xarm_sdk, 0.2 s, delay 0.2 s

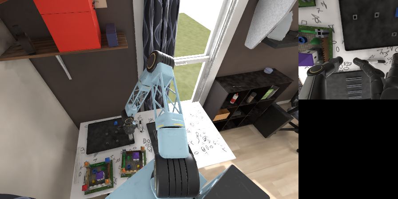R 573 -96 151, 2 -3 -100, 84 -53 3, 29, tips 0 -28 176, 30 125 157, 0 25 178, -30 124 157. Base. Camera 4 154 1218, 55 -43 -72, -62 -79 0
arm.set_servo_cartesian([572.8, -96.1, 151.3, 178.2, 1.2, 57.7])
arm.set_gripper_position(163)
arm.move_thumb(0.0, -27.6, 176.3)
arm.move_index(30.3, 124.5, 157.0)
arm.move_middle(0.0, 24.8, 178.4)
arm.move_ring(-30.3, 124.5, 157.2)
base.move(0.0, 0.0, 0.0)

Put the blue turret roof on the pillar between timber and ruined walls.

arm.set_servo_cartesian([656.7, -87.7, 142.9, 178.8, 0.8, 60.8])
arm.set_gripper_position(198)
arm.move_thumb(0.0, -30.2, 176.2)
arm.move_index(30.3, 124.2, 157.5)
arm.move_middle(0.0, 28.8, 178.4)
arm.move_ring(-30.3, 124.4, 157.2)
base.move(0.2, 0.0, 0.0)
